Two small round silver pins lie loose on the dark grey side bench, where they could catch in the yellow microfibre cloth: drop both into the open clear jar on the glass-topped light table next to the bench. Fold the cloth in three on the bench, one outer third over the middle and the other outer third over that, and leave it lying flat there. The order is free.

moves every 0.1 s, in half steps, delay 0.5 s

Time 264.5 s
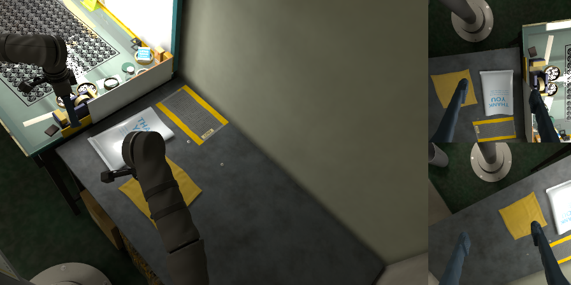C557 R485726346500600500455500589124e515677270 L415733421500600500454500589124e333681422

hold
R501510501500504500500 L503504497500508500500
R504526504500510500493 L510512493501522501496
R507548507499520499500 L525530482503534503500
R511566509500528497480 L540548473506536503483
R514582512501536499500 L555566462507540504500
R515592513501542499483 L563578454507548504482
R517600515501546501500 L569584451506556503500
R515604516503546500483 L571586449504560502483
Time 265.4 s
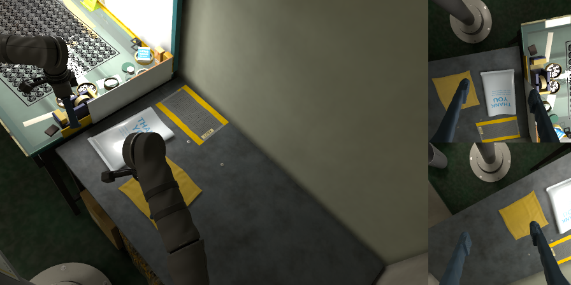C557 R486729347500600500458500591117e516679270 L416734420500600500461500592120e334682422

R514604515503548500500e507578504 L571586449501558501500
R512604513503548500483e506580503 L569588448500556500482
R511604512501550501500 L566592451499552499500
R511604512501550501483 L562598455497550497482
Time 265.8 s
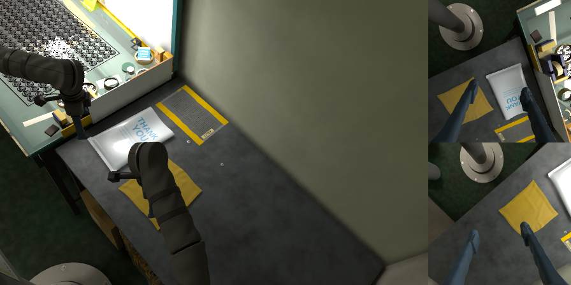C557 R488744349501600500480501598084e517687272 L426746413497600505487495599086e344687424

R511604509503550500500 L558600459496546498500e551594484
R508606509503548500490 L552604462494544497489
R507604507503548500500 L548608466494540497500
R507604507504550502500 L545612469496538496500
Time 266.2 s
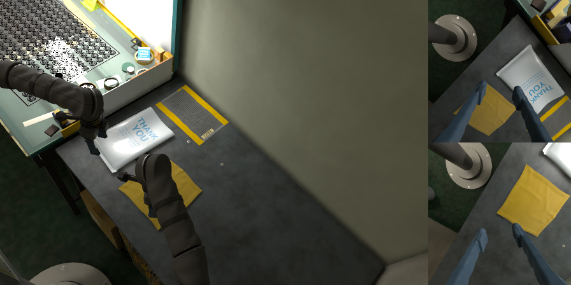C557 R491762352500600500509500600052e519700273 L438761404498600506523494597053e358698424

R507600507503548500500 L540608470496536496500
R508594506503544500500 L536600474496532496500
R506580506500534500500 L529586481497522497500
R506564503497522500500e486544505 L523570484499510501500
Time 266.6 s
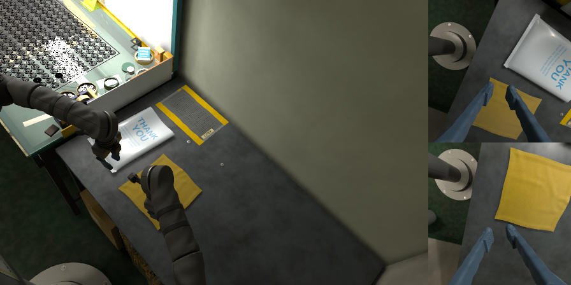C557 R493781353500600501539499592026e518713273 L449779396499600504550497586026e369714421

R501542501 L514546489
L507522496
hold
hold
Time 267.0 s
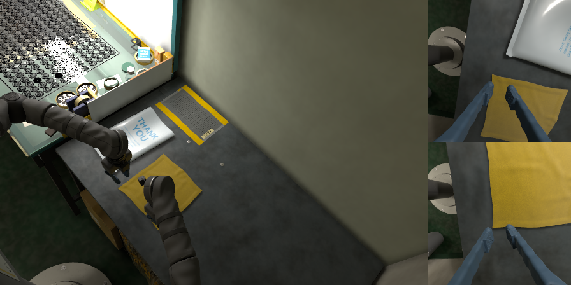C557 R494799355500600502564499577026e516725273 L456798391501600500568499574026e375729416

hold
R500514500 L500514500
R497528500 L499528499
R496538498 L497538497
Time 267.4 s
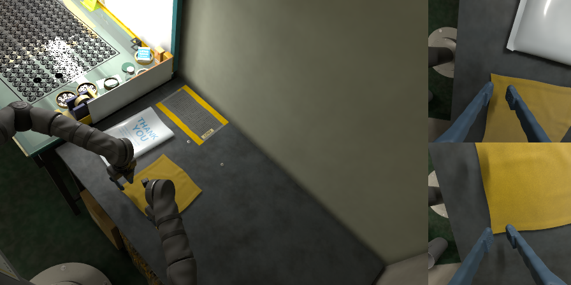C557 R494806355500600500569500572026e514731274 L458806389500600500569500572026e378735412

R496540498 L497540497
R499534499 L496534498
R499526499 L499526499
R500518500 L500518500
R500514500499500499493 L500514500500500500493
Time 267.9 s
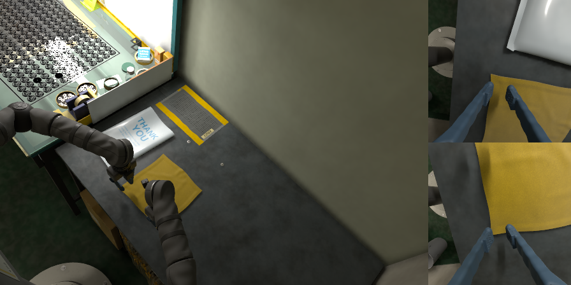C557 R494808355500600500569500572026e514732274 L458808389500600500569500572026e378736412

R503508503 L503508503
R504506504500500500490 L504506504500500500490
R506506506500500500490 L507506507500500500490
R506506506500500500492 L507506507500500500490
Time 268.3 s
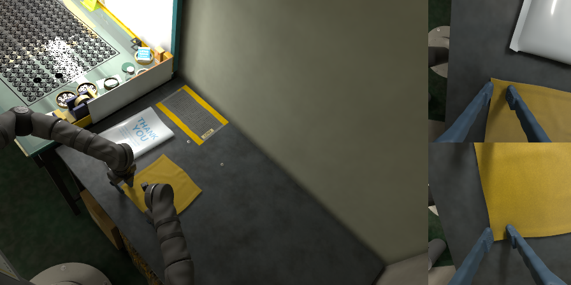C557 R494814355500600500569500572026e513736274 L458814389500600500569500572026e377740410

R507506507500500500492 L507506507500500500492
R507506507500500500495 L506506506500500500493
L504504504
hold
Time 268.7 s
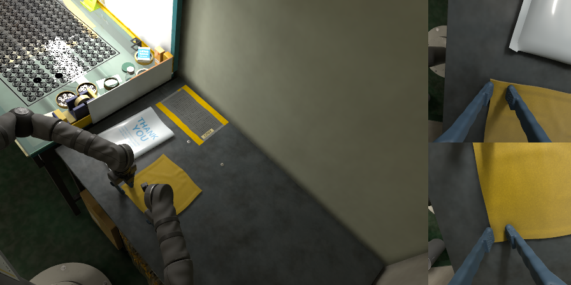C557 R494815355500600500569500572016e512736275 L458815389500600500569500572024e378741410

hold
hold
hold
R496494496 L496496496
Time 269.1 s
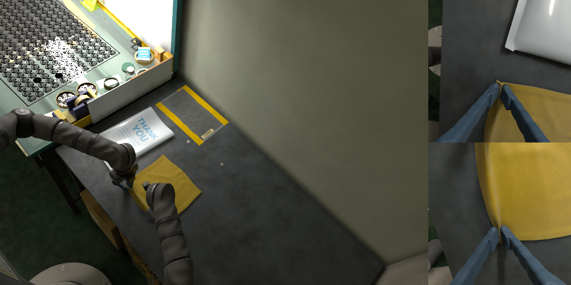C557 R495816356500600500569500572003e512736276 L459816390500600500569500572004e378741410

R490486490 L490486490
R482476481 L482476481
R477470475 L475470474499500501495
R470474468 L468474469
R467482465 L465482467
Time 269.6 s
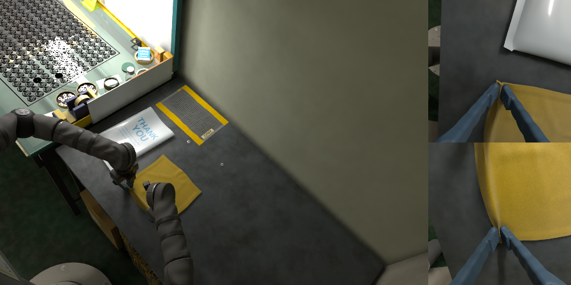C557 R495816356500600500569500572003e512736276 L459816391500600500569500572004e379741410

R468490467 L468490467
R477494473 L475494474
R485496484 L485496484
R493498493
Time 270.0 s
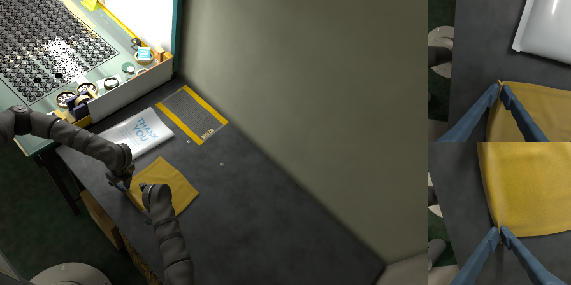C557 R492812353501600501569499572003e513735274 L456812387500600500569500572004e377739411

hold
hold
R500500500
hold
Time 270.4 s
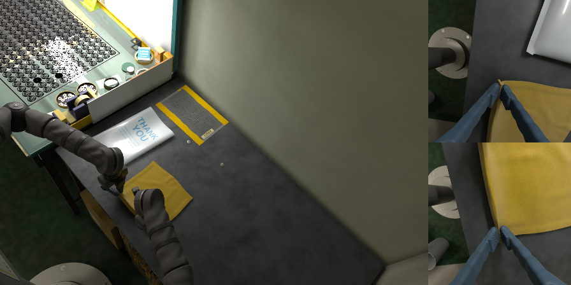C557 R487810348501600500569499572003e515734270 L451810382500600500569500572003e374738413

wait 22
R500498500499500501500
R504492504496500504500 L504492504497498503500
R510482510493500507500 L508482509493498507500
R515472516488500511500 L515470516487500512500
R521466522484500515500 L519466520484500515500
R529472530481500518500 L529470530481500518500
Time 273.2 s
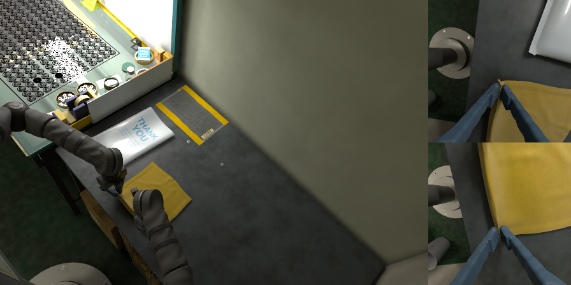C557 R486810347500600500569500572003e515734269 L450810381500600500569500572003e373737413

R536482538478500521500 L534484536478500521500
R540502542478500521500 L540502542478500521500
R539516541481500518500 L539518541481500518500
R532530533487500512500 L532530533487500512500
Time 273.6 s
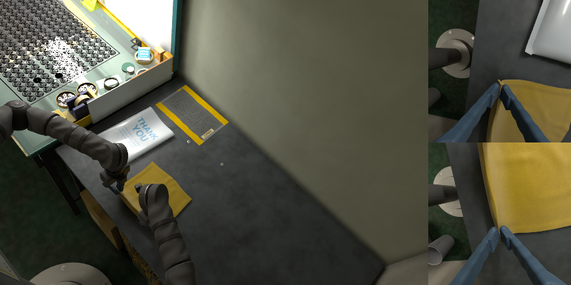C557 R488806349495600495569507572003e515732272 L452806383495600495569507572003e376735413

R525538526491500508500 L523538525491500508500
R517538517493500504500 L517538517494500506500
R511534512496500504517 L511534512497500503517
R506522506 L506522506
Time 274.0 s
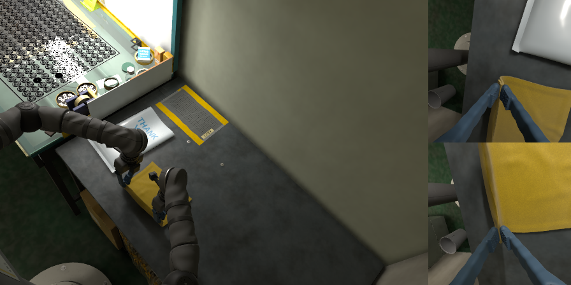C557 R494804356483597482567525570002e512727283 L458804390482597481567526570003e385732410

hold
hold
hold
hold
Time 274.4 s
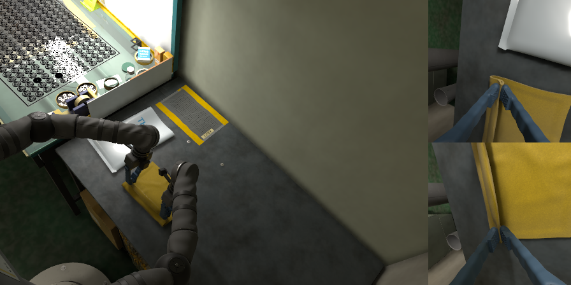C557 R498810360477594476565533568002e507728294 L463810394477594475565534568003e395734402

R501500501 L501500501
R507500507503500497500 L507500507503500497500
R512500513506500494500 L512500513506500494500
R521498522510500490500e502504496 L519500520510500490500
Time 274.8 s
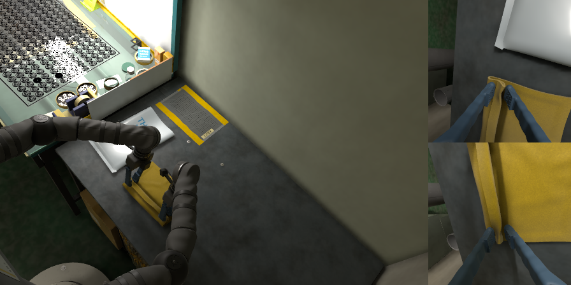C557 R499812361476594476565534568020e505730296 L463812394477594475565534568020e397735401

R526498528513500488500e502506493 L526500528513500488500
R532498533516500485500 L532496533517500483500
R536494538519500482504 L536494538519500482504
R541486544522500479500 L543484545522498479500
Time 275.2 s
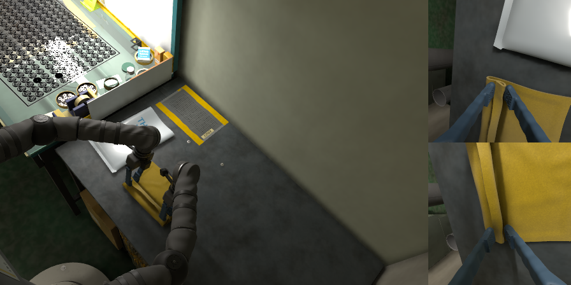C557 R500812361477594476565533568020e505730296 L464812395478594476565533568020e397735401

R545476551523498478506 L547476549523498478506
R548472551520498481500 L548472551520498481500
R544472546516500485500 L544472546516500485500
R536478538510500490500 L539478538510500490500
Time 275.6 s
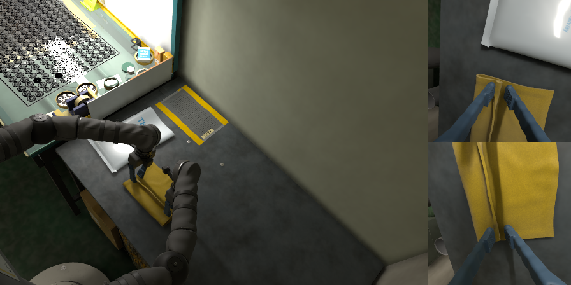C557 R505812366485598484567522571020e505730296 L468812400485598484568522570020e396734401

R528484529 L528484529
R515490519 L517492517
hold
hold
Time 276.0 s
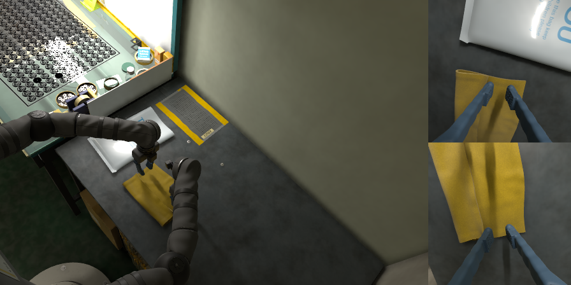C557 R513808375497600497568505573026e506729295 L476808409497600496568505573026e396732403

hold
R500514500 L500514500
R501528501 L499528501
R501542501 L499542501
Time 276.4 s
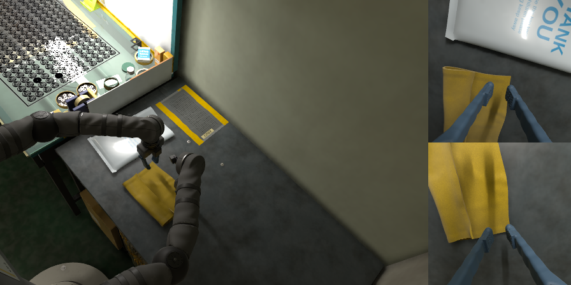C557 R517805380500600500568500573026e505726298 L481805413500600499569500573026e399730401

R500546500 L501544501
R499540499 L501538499
R500528500 L500528500
R500518500 L499520501
R500514500501500499493 L500512500500500500493
